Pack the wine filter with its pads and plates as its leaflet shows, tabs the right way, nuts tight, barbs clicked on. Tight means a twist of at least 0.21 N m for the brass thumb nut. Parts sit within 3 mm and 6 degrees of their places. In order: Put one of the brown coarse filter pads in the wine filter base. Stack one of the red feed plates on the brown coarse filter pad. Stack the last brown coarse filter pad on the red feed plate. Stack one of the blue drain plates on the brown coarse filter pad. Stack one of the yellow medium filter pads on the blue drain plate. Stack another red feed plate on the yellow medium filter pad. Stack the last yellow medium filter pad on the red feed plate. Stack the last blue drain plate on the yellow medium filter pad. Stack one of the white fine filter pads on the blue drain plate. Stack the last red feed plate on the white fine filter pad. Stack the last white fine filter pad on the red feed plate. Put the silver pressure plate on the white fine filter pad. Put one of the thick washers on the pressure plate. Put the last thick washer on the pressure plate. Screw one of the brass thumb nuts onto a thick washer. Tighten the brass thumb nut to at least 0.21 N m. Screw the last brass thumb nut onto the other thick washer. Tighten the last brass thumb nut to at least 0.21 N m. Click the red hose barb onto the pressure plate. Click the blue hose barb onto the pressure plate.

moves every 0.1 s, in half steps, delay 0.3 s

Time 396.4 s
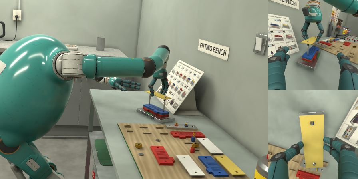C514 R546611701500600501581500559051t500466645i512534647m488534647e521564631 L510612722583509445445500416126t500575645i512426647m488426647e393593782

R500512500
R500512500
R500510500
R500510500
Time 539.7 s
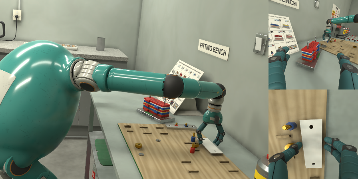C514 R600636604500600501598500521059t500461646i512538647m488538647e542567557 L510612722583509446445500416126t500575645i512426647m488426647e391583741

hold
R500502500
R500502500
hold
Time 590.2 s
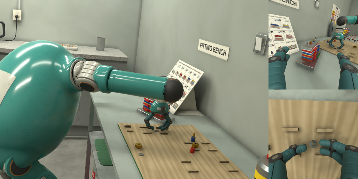C514 R544640635500600500596500528029t500476629i512522631m488523631e543572561 L510612722583509446445500416126t500575645i512426647m488426647e391583741

R501504498
hold
hold
hold
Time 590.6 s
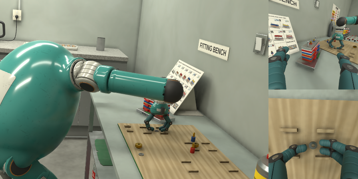C514 R544642635500600500596500528029t500476629i512522631m488523631e544572561 L510612722583509446445500416126t500575645i512426647m488426647e391583741

R500500500
R500502500
R500504500
hold
R500504500
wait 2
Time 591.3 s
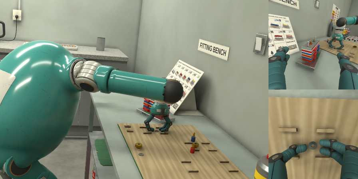C514 R544642635500600500596500528028t500477629i512522630m488523630e543572561 L510612722583509446445500416126t500575645i512426647m488426647e391583741

Rt500500501i500501501m500500501
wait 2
Rt500505500i500496500m500495500
Ri500495500
Rm500495500
Rt500503500i500495500m500495500
R500504500i500496500m500496500
Rt500502500i500496500m500496500
Rt500503501i500496501m500496501
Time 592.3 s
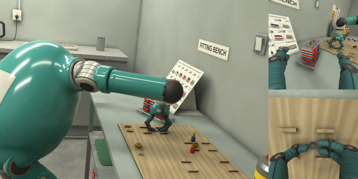C514 R544642635500600500596500528019t500481629i512518630m488518630e543572561 L510612722583509446445500416126t500575645i512426647m488426647e391583741

Rt500503501i500496501m500496501
Rt500499500i500501500m500496500
R498506499t500501499i500499499m500499499
Rt500503498i500498498m500498498
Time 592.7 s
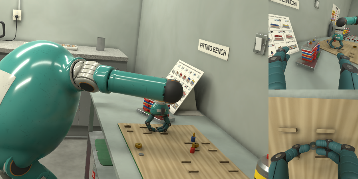C514 R544642635500600500596500528013t500483629i512514631m488513631e543573561 L510612722583509446445500416126t500575645i512426647m488426647e391583741

hold
Ri500497499m500497499
Rt500504499i500496499
Rm500496499
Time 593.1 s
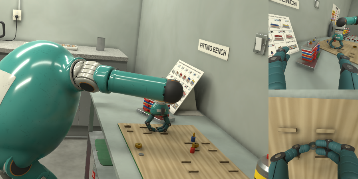C514 R544642635500600500596500528013t500483629i512514630m488513630e543572561 L510612722583509446445500416126t500575645i512426647m488426647e391583741

hold
R500504500t500505498i500495498m500495498
hold
Rt500506497i500494497
hold
Rt500507497m500494497
hold
hold
Rt500505498i500495498m500495498
R500502500t500504498i500496498m500496498
Rt500503499i500497499m500497499
hold
Rt500502499
Rm500498499
Ri500498499
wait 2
R500500500t500501500
R500498500
R500496500
R500492500
R500492500
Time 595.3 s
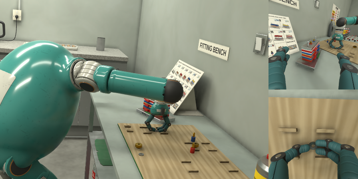C514 R544642635500600500596500528012t500483629i512513630m488513630e543572561 L510612722583509446445500416126t500575645i512426647m488426647e391583741

R500494500
hold
R500498500
hold
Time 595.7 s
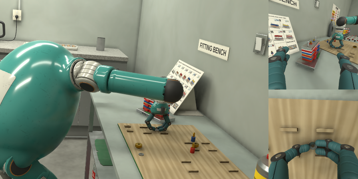C514 R544641635500600500596500528012t500483630i512513630m488512630e543572561 L510612722583509446445500416126t500575645i512426647m488426647e391583741

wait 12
R500498500
R500494500t500502498i500499500m500499500
R500492500
R500490500
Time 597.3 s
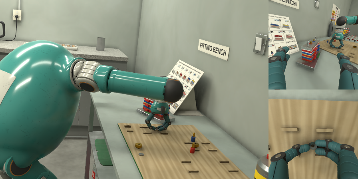C514 R544640635500600500596500528012t500483630i512513630m488512630e543572561 L510612722583509446445500416126t500575645i512426647m488426647e391583741

R500488500
R502486501
R502486505
R502488507500498500500
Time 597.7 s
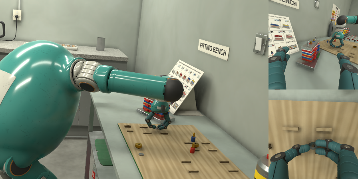C514 R544638635500600500596500528012t500483629i512513631m488513631e543571561 L510612722583509446445500416126t500575645i512426647m488426647e391583741

R500490511
R503490514500496500500
R504490517500496500500
R504490519500494500500
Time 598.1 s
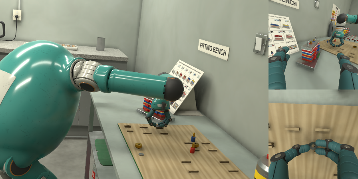C514 R544636636500600500596500529012t500483629i512513631m488513631e544570561 L510612722583509446445500416126t500575645i512426647m488426647e391583741

R505492521500494500500
R507490522500496500500
R507490522500496500500
R505492521500494500500
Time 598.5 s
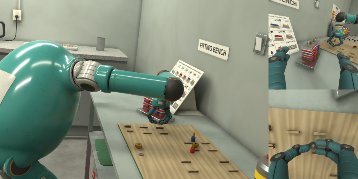C514 R545634640500600500595500532012t500483629i512513631m488513631e544571564 L510612722583509446445500416126t500575645i512426647m488426647e391583741

R505494519500494500500
R506492517500496500500
R505494515501496498500
R503496514
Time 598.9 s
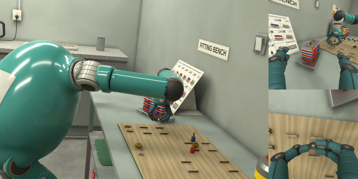C514 R546632644500600500594500535012t500483629i512513631m488513631e545573569 L510612722583509446445500416126t500575645i512426647m488426647e391583741

R502496511500498500500t500501500m500498498
R503494510500498500500
R502496507500498500500
R502498507500498500500
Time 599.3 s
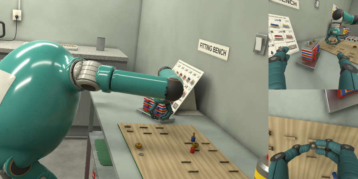C514 R547631647500600500593500538012t500483629i512513631m488513631e546573572 L510612722583509446445500416126t500575645i512426647m488426647e391583741

hold
hold
hold
hold
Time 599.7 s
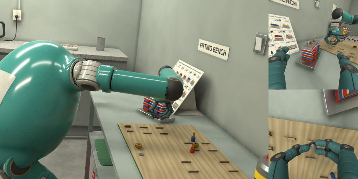C514 R548630649500600500592500539012t500483629i512513631m488512630e546574574 L510612722583509446445500416126t500575645i512426647m488426647e391583741

hold
R501498503m500499500
R503496503
R502494505
R502494507
R503494508
R505492508
